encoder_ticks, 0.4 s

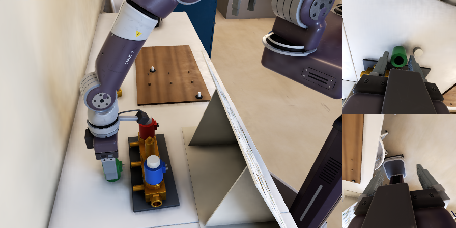R joints -6 28 13 102 0 36 6, 453 -145 217, 0 0 -100, 0 -100 0, 94. L joints 73 61 18 67 0 33 -14, 201 650 44, 0 0 -100, 87 -50 0, 56. Torso joints 780. Base. Camera -235 828 571, 59 -51 -63, -64 -77 2
1979,2372,2196,3214,2049,2459,2116,94,2880,2744,2253,2812,2052,2428,1894,56,780,0,0,2048

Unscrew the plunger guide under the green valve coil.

1979,2372,2196,3214,2049,2459,2116,94,2883,2663,2259,2868,2060,2450,1622,56,780,0,0,2048
